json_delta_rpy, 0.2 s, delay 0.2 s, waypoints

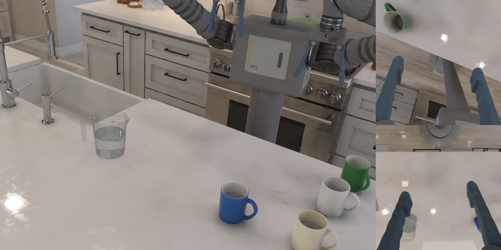R 335 -102 406, -1 3 -100, -4 100 3, 103. L 416 262 338, 0 0 -100, 12 -99 0, 124. Camera 1702 436 789, -79 -39 -47, -46 88 6

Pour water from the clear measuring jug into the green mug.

{"right": {"position": {"x": 45.6, "y": -43.8, "z": -30.0}, "rotation": {"roll": 10.7, "pitch": 3.9, "yaw": -13.5}, "grip": 0.29}, "left": {"position": {"x": 0.0, "y": 0.0, "z": 50.0}, "rotation": {"roll": -0.1, "pitch": 0.0, "yaw": 11.3}}}
